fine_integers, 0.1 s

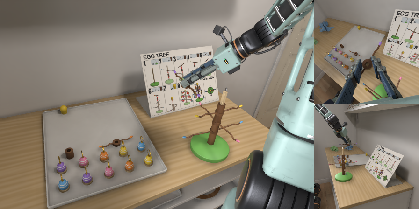R 485 -144 1068, 52 47 -71, 67 -74 -1, 31. Base. Camera -60 279 1424, 72 -41 -57, -45 -89 7
48502,-14431,106782,-25011,-9576,-10160,3061,0,0,0

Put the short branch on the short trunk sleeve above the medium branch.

45497,-19009,107815,-24987,-9584,-10107,1901,-8,-1,0
